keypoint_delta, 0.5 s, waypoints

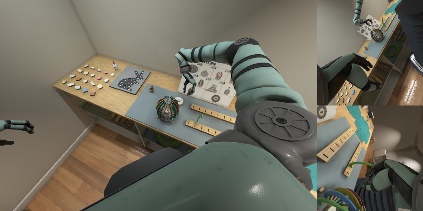R 174 484 438, -23 90 -36, 73 -8 -68, 16, tips 12 25 105, 18 54 106, 3 53 105. L -496 376 125, 2 100 1, -71 2 -71, 46, tips 12 -10 104, 18 -69 106, 3 -69 106. Base. Head -25 55. Camera 709, 0 82 57, 100 0 0

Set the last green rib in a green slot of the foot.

R579523415513499481535501497t500500500i500501500m500500500 L502499499496500497503500503t500500500i500500500m500500500 B500500500
